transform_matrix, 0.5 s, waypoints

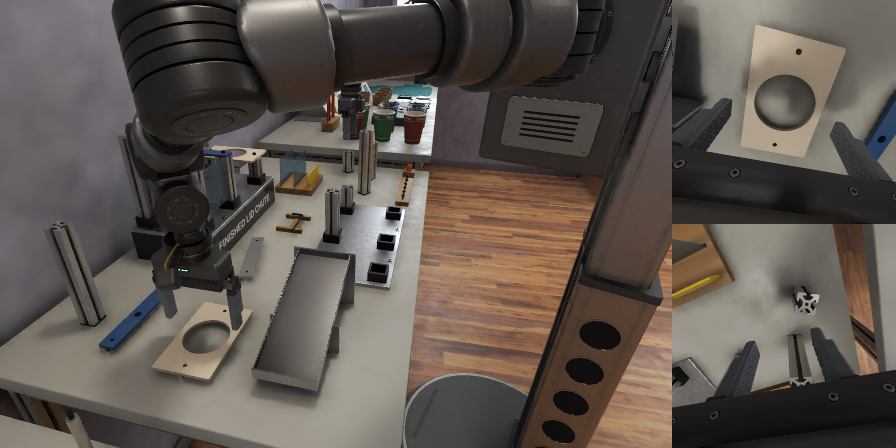R 648 -331 951, -1 0 -100, 16 -99 0, 58. L 461 486 860, 0 0 -100, 95 31 0, 110. Base. Camera 14 800 1301, 46 -75 -47, -85 -52 1
right matrix: 0.987 0.161 -0.006 0.648 0.161 -0.987 -0.001 -0.331 -0.006 0.000 -1.000 0.951; gripper: 0.058
left matrix: -0.312 0.950 -0.003 0.461 0.950 0.312 0.002 0.486 0.002 -0.002 -1.000 0.860; gripper: 0.110
base: 0.000 0.000 0.000

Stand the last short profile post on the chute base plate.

right matrix: 0.984 -0.176 0.002 0.672 -0.176 -0.984 -0.004 -0.364 0.002 0.004 -1.000 0.902
left matrix: -0.311 0.950 -0.003 0.462 0.950 0.311 0.001 0.486 0.002 -0.002 -1.000 0.860
